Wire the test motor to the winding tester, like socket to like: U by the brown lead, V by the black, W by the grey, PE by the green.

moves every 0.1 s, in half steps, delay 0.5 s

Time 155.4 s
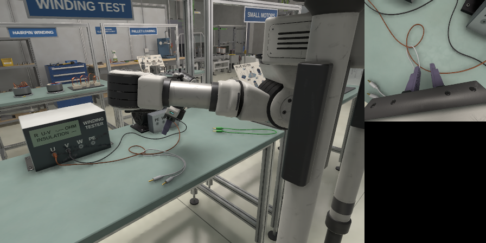C520 R478591462458591505514500599025e469525379

R494508395498460500500
R494522395498462500500
R495534401500464500500
R497540422500472500500
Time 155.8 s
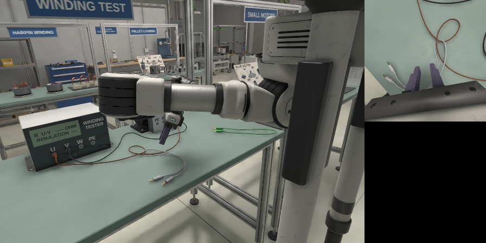C520 R476591440459591493485501599025e470525363

R498536447498480500500e515512466
R499524473498490500500
hold
hold
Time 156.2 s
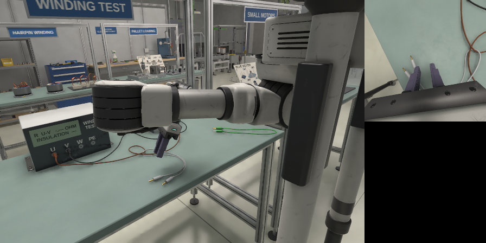C520 R475595418462591482458500591025e474526346

hold
R500516502500498500500
R500530502
R500538502
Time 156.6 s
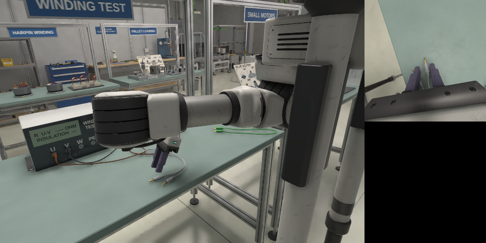C520 R475601409465591477448501585025e477529336

R500532500
R500526500
R500516500
R500508500
hold
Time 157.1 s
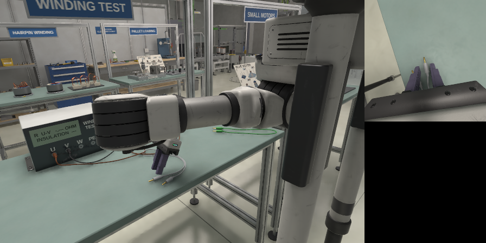C520 R475604409465591477447501585025e477531337

hold
R500500500500500500475
hold
hold
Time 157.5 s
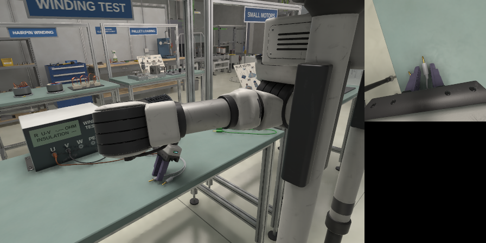C520 R475609409465591477447501585025e476534338

hold
hold
hold
hold
hold
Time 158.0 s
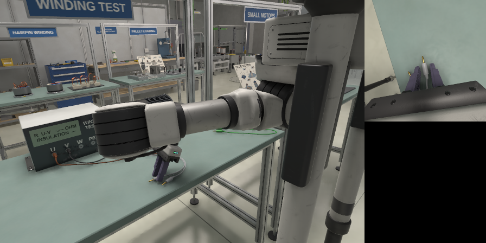C520 R475610409465591477447501585018e476534338

R496472501500502500500e502480498
R489442506500506500500e504460491
R468424516500518500500e508448491
R446424526500530500500e510448490
R432444534500538500500
R427468539502540500500
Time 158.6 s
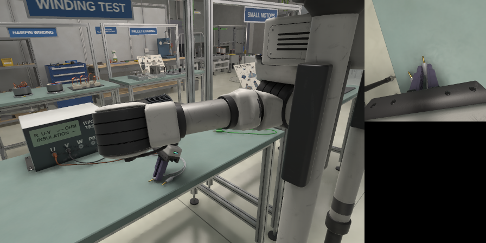C520 R475609409465591477447501585011e476534338

R425488540502540500500
R423496540500540502500e497500504
R425500540500542502500e497498506
R427502541500542500500e497500507
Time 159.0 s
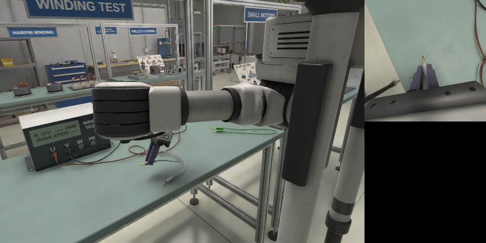C520 R467594413462591483461501592011e478525336

R427502541502540500500e496506509
R425500540502540500500
R427500541502542500500
R427500541502542502500
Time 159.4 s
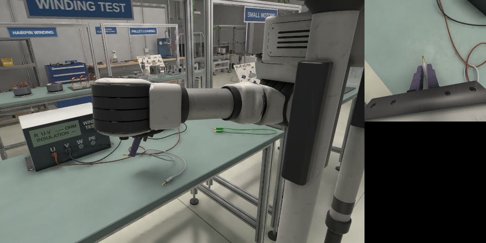C520 R451592421459591494489501599011e478523336

R427502541500540502500e487514526
R429502541500540500500e486514532
R429502541500542500500e488514530
R429504541502542500500e487520534
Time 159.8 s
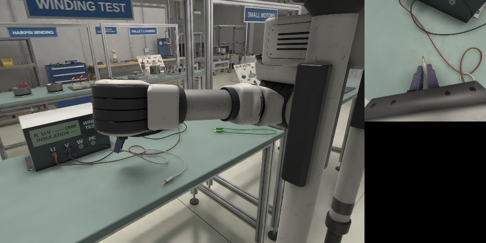C520 R436592429460591507518500598011e477524338

R429502541502540500500
R430506535502540500500
R435520518500536500500
R445532502500528502500
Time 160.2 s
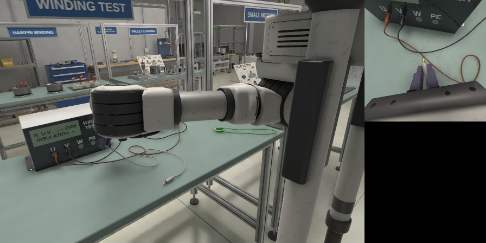C520 R420592438463591519546500589011e474527343

R457534502500516502500
R470524508
R484512509
hold
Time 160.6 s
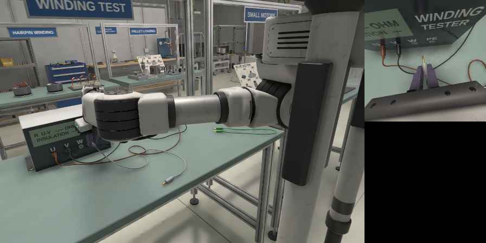C520 R405593445471591530570499571011e471533352

R498500500
hold
hold
R497500507500502500500
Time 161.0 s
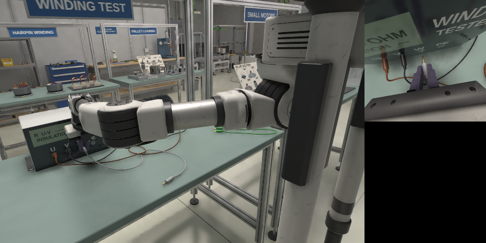C520 R397599446473591532577500564011e470539358

R493500513
R491500517
R489500516e495494526
R487500516
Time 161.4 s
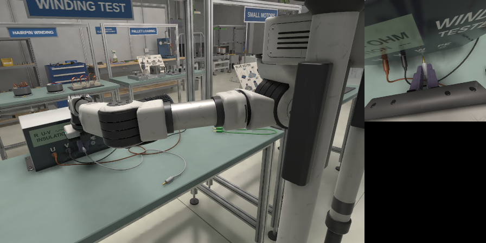C520 R397599446473591532577500564011e470539359

R486500518
R486500520
R488500518
R488500518
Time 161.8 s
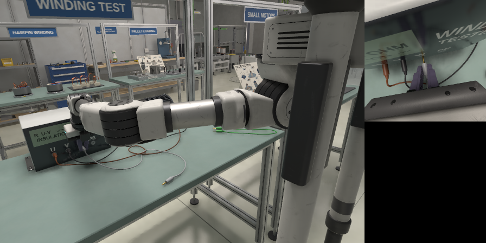C520 R395599448474591532577500563011e469540361

R488500518
hold
R494500511
R497500506
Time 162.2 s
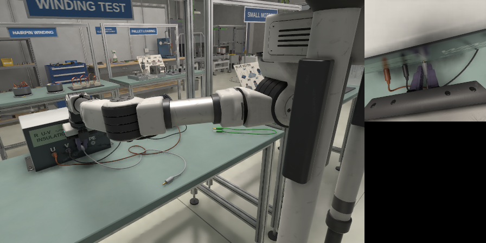C520 R393599451474591531577500564011e469539366

R502500500
hold
R504498501
hold
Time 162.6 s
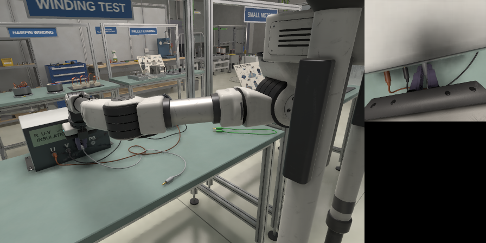C520 R392599451474592531577500564011e469539369

hold
R502498502500502498514
hold
hold
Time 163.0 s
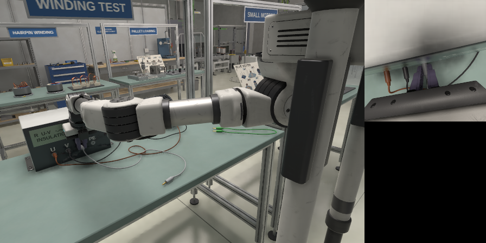C520 R392599451473591532577500564011e469539367

hold
hold
hold
hold
hold
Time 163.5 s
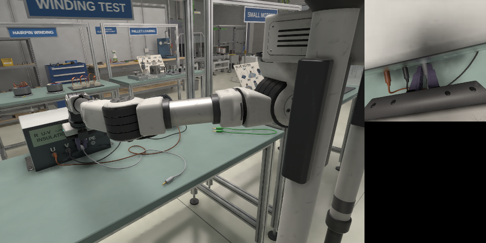C520 R392599452474591532577500563020e469540367

R508476489500498500500
R520452479500494500500e502466460
R548448464500478500500e509456434
R576468454500462500500e516452418
R593486449500450500500
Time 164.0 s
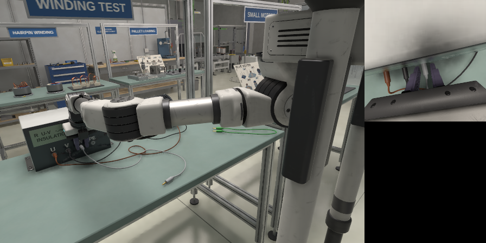C520 R393599452474591532578500563025e469540367

R602500448500442500500
R603504451500440500500e520462449
R604504449500438498500e518464461
R604504447498438498500e514474472
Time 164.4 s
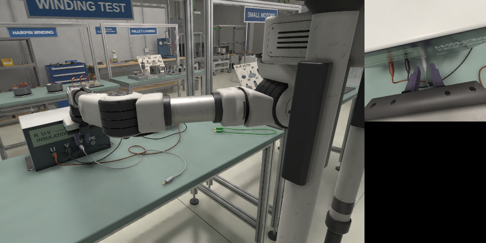C520 R397592448472591530573500568025e470534360

R604504449498438498500e510480482
R606506449498440500500e507486487
R606504447500440500500e506488491
R608504448500438500500e503492494
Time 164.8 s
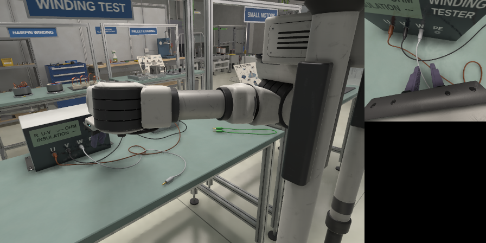C520 R418590437461591517541500591025e474525345

R608504448498438498500e500496502
R608504450498438498500e497502506
R608508450498438498500e496504509
R607522451498440500500e492516511
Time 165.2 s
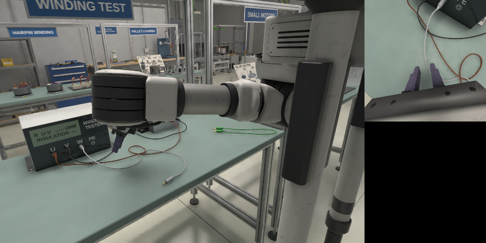C520 R440591427458591499499500600025e476521340

R600536456498446500500e491510517
R578542466500456498500e494494519
R554538476500470498500e495496513
R529524487500484498500
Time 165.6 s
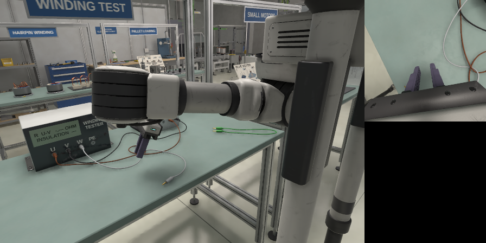C520 R462591416462591482456500590025e477520339

hold
hold
hold
R500516502
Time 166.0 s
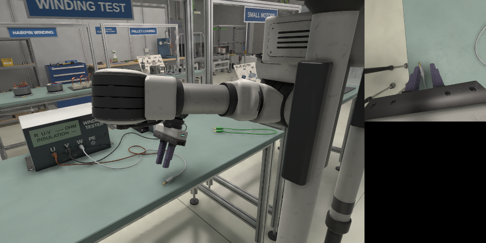C520 R482597407472591469426500567025e476520342

R499532504498500500500
R499538504
R500534502
R500526500
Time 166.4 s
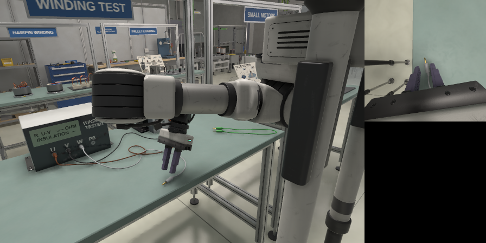C520 R486600405475591467422501562025e475521343

R500516500
R500508500
hold
hold
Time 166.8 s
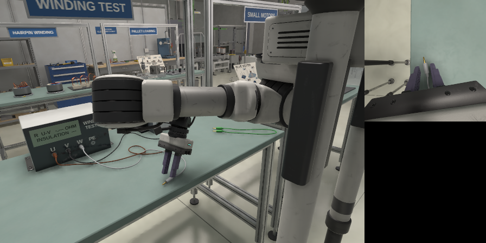C520 R486606406475591466422502562025e474525345

R500500500500500500475
hold
hold
hold
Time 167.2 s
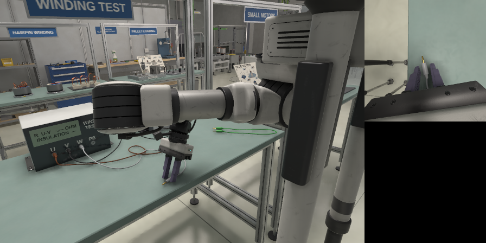C520 R486609406475591466422501562025e474527345

hold
hold
hold
hold
R497474507500502500500
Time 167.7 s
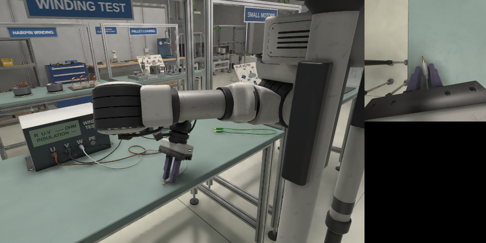C520 R486610406475591466422501562014e474527345

R490450518500504500500e501466506
R477438546500512502500e495460527
R463442574500520502500e489468549
R459452596500530500500e487478569
R463460605500538500500e488480575
R474472611502548500500e489488575
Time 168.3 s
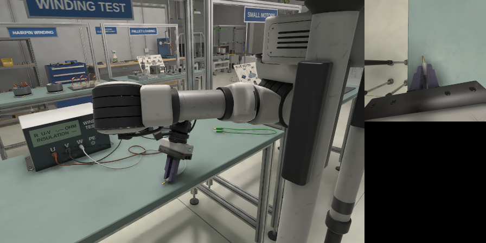C520 R485608406475591466422502563011e474526345

R482482615502554500500e492494574
R489492618502560500500e494498572
R493498619500564500500e497502571
R497502620502566500500e499506567
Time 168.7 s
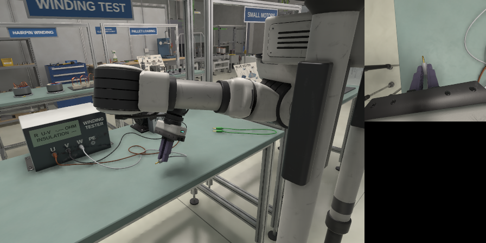C520 R479596420470591470431501572011e472520354

R497504622502566500500e500508561
R499502622502566500500e503512560
R499502620502568500500e505510556
R501502620502568500500
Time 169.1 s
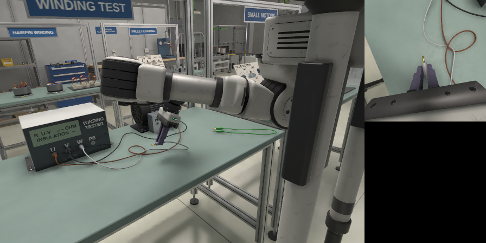C520 R474592444462591483462501593011e470518370

R502502618502566500500
R504504619502566500500e508520553
R506508615502564500500e510522553
R520522598502556500500e511530551
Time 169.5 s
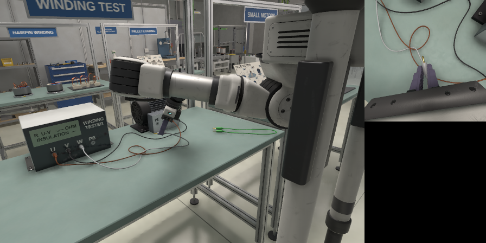C520 R473592469458591502509501600011e470519384

R530534577502542500500e511534547
R520534555502524500500e511528539
R503524535e509518528
R495512517e505508515
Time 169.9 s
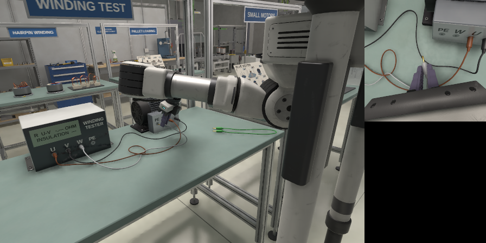C520 R473593494464591521554501584011e472523396

hold
hold
hold
R498498502
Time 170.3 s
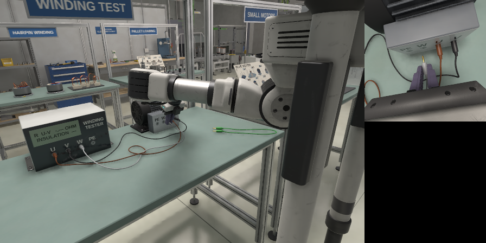C520 R478598511473591532577501564011e474528406

R493498503498500498500
R493498505
R495500507
R492500509
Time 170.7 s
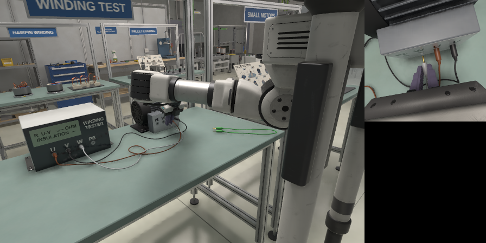C520 R477599513473591532577500564011e475529408

R489500512
R487500516
R487500516
R486500518
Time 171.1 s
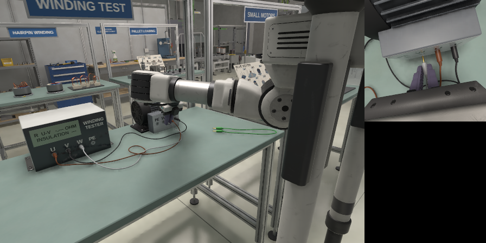C520 R476599514474591532577500564011e475529408

R486500518
R486500518
R487500516504502503500
R492500511
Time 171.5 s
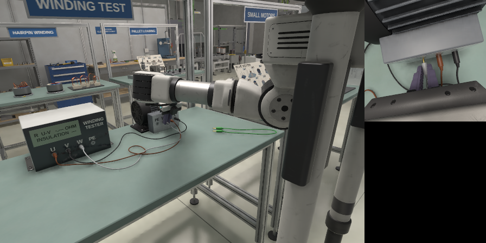C520 R474599516474591531577500564011e476530410

hold
R497500506
R502500500
R502500498
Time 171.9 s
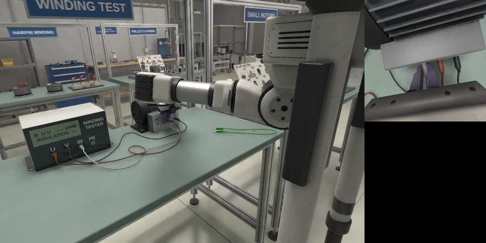C520 R472599518475592530577500564011e477531412

Re499492496
hold
hold
R502500500500500500514
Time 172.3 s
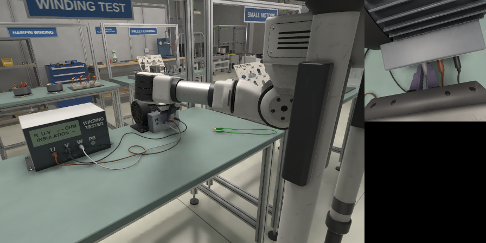C520 R472599518474592531577501564011e477531412

hold
R500500500
hold
hold
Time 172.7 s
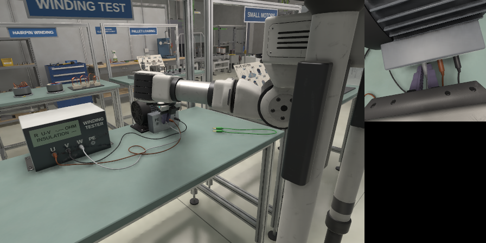C520 R472599518473591532577500564011e476530412

R500500500
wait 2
R507478493
R520456483500498500500
R547452479500488500500
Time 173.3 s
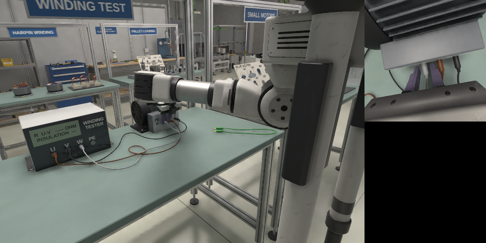C520 R472599518473591532577500563025e477530412

R573466480500478500500e508466510
R594482486500472500500e517468528
R602498487498468500500
R604504488498464500500
R604506488500464500500
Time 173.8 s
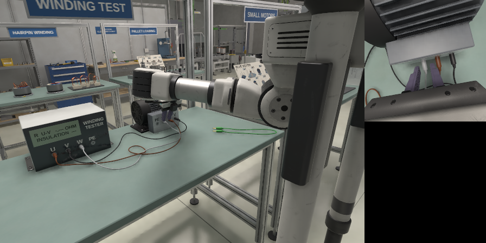C520 R475593516473591532576500565025e476528410

R606504488500464500500e539494561
R606506488500466500500
R604506488500466500500
R604512488498466500500
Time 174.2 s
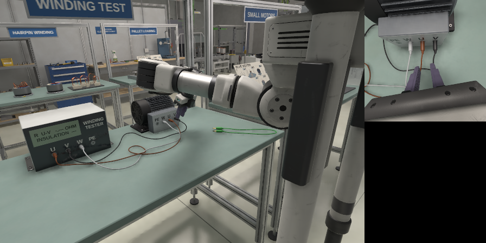C520 R494590513467591525561500579025e479522415

R600524489498468500500e557518566
R594536490500472500500e556522560
R571540491500478500500e543524543
R548536493500486500500
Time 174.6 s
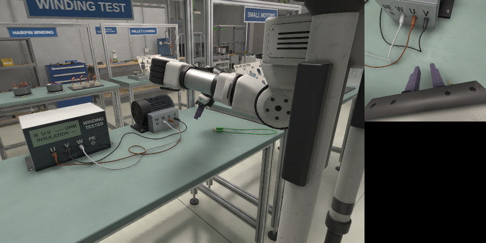C520 R516591510461591516539500592025e487522428

R523522498
R508508500
hold
hold
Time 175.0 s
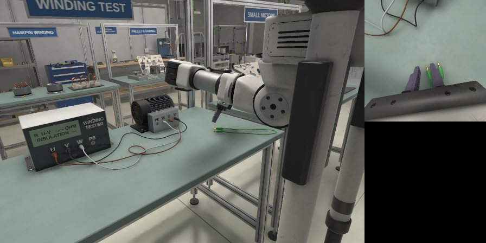C520 R537597508458591507518501598025e498526441

R498516502500500498500
R498532502500498498500
R498540502
R500536502
R500526500
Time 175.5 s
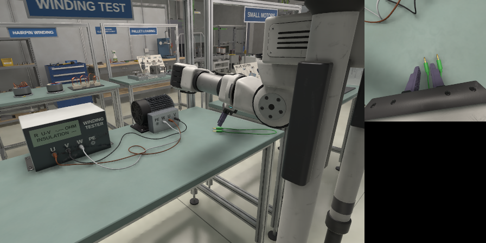C520 R541601508458591505514501599025e502529445

R500516500
hold
R500504500
R500500500500500500475
